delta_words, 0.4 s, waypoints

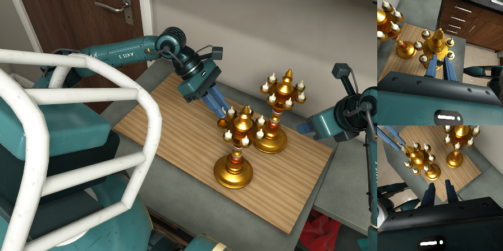R 269 582 469, -25 85 47, 88 0 47, 26. L 86 638 567, 60 71 -37, -52 0 -86, 16. Base. Camera 927, 0 78 63, 100 0 0

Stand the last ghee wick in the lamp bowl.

R down 1 L right 3 down 27 near 5 cw 1 close 9 B500500500
